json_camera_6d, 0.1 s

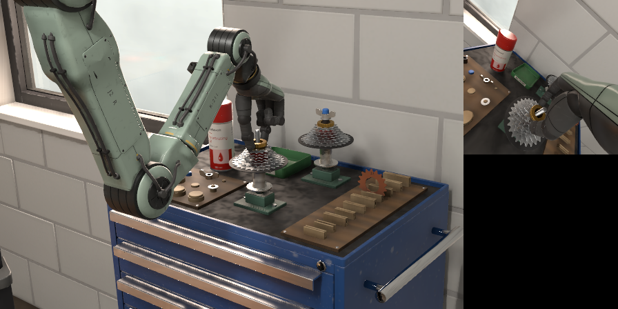R 57 -35 1632, 5 94 33, 54 -31 78, 24, tips 19 26 149, 20 86 150, 8 54 83, -14 51 75. Base. Camera 656, -5 -94 -33
{"arm": {"position": [0.057, -0.035, 1.632], "rotation": [-0.839, -0.144, 0.525, 0.542, -0.306, 0.783], "gripper": 0.024, "thumb": [0.019, 0.026, 0.149], "index": [0.020, 0.086, 0.150], "middle": [0.008, 0.054, 0.083], "ring": [-0.014, 0.051, 0.075]}, "base": [0.000, 0.000, 0.000]}

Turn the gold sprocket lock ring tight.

{"arm": {"position": [0.057, -0.035, 1.632], "rotation": [-0.839, -0.143, 0.525, 0.543, -0.305, 0.783], "gripper": 0.026, "thumb": [0.009, 0.026, 0.149], "index": [0.030, 0.086, 0.150], "middle": [0.008, 0.054, 0.083], "ring": [-0.014, 0.050, 0.075]}, "base": [0.000, 0.000, 0.000]}
